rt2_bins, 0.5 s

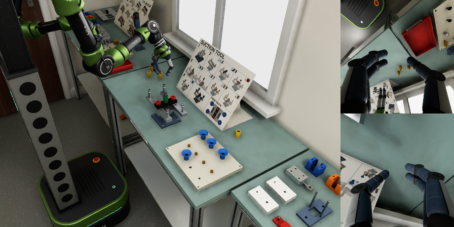R 529 -132 127, 0 1 -100, -49 87 1, 34, tips 0 -26 146, 12 25 146, -12 25 147. L 319 165 187, 26 -6 -97, 68 72 14, 42, tips 0 30 145, 12 -29 146, -12 -29 146. Base. Camera -211 -1302 970, 43 64 -63, 83 -56 -1

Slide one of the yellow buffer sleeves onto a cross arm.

0 164 200 92 127 129 166 186 128 128 128 128 128 128 128 128 128 128 128 128 128 128 128 170 128 128 128 128 128 128 128 128 128 128 128 128
